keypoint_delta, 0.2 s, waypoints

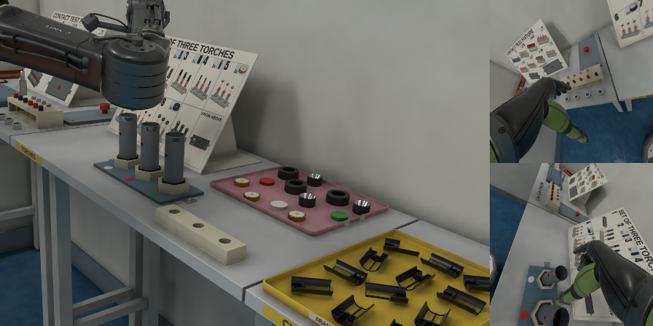R -233 262 1219, -1 100 3, -30 -3 95, 71, tips 15 -12 123, 15 106 124, 6 43 74, -10 40 66, -21 40 59. L -673 242 1438, 1 100 0, -47 0 -88, 96, tips 15 12 123, 21 -106 124, 4 -106 125, -13 -107 122, -28 -104 102. Base. Camera 422, 2 31 95, 100 -7 0

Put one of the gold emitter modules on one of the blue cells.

R501500498501500498499499506t500501500i500499500m500500499r500500500l500500500 L502499498498500501498501501 B491470501
